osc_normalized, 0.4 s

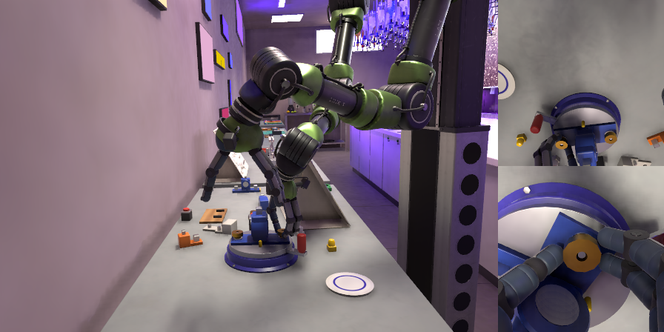R 449 108 74, 0 0 -100, -33 94 0, 26, tips 0 -22 146, 12 21 147, -12 21 147. L 600 320 233, 0 0 -100, 86 -50 0, 126, tips 0 75 145, 12 -74 147, -12 -74 147. Base. Camera 743 989 415, -23 -96 -18, -97 24 -4

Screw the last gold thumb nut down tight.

[0.000, -0.006, 0.002, -0.002, 0.002, -0.110, 0.69, 0.000, -0.010, -0.005, 0.000, -0.022, 0.000, 0.000, 0.009, -0.004, 0.000, 0.000, 0.000, 0.000, 0.000, 0.000, -1.00, 0.000, 0.000, 0.000, 0.000, 0.000, 0.000, 0.000, 0.000, 0.000, 0.000, 0.000, 0.000]
